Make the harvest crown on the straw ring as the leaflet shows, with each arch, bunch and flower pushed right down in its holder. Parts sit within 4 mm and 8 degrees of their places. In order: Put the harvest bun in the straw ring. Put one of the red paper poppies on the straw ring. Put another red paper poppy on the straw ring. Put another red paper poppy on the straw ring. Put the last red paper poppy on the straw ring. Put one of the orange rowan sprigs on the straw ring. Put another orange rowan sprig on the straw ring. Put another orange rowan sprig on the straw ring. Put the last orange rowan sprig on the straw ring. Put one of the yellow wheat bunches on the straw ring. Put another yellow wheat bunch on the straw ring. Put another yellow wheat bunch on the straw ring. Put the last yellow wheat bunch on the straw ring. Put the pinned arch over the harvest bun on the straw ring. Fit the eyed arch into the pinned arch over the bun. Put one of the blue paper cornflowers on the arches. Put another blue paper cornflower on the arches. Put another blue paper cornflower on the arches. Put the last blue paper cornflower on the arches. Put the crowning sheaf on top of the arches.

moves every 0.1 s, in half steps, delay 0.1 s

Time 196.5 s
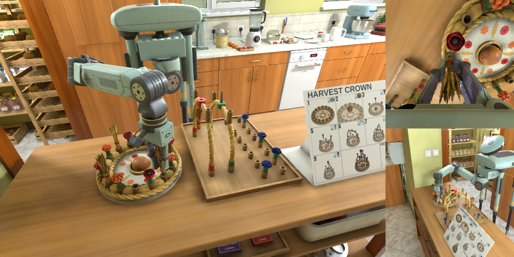C532 R472610370500600501421500561017e403555428

R501518502
R501516502
R500512500
R500508500
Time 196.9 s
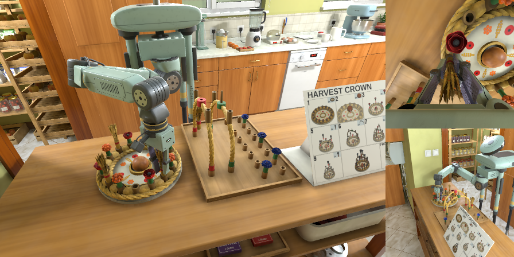C532 R472614370500600500420500561017e403557427

R500508500
R500510500
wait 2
R502504499
R503500501500500500524
hold
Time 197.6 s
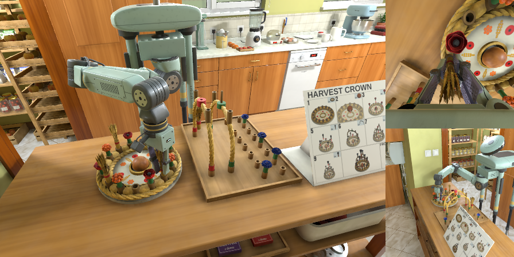C532 R472614370500600500420500561017e403557427

R500498500
hold
hold
hold
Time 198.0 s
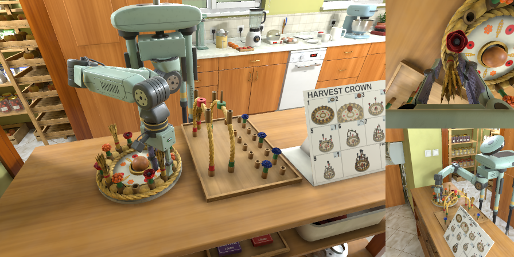C532 R472614370500600500420500561041e403557428

hold
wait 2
R500478500
R498454501
R499438503
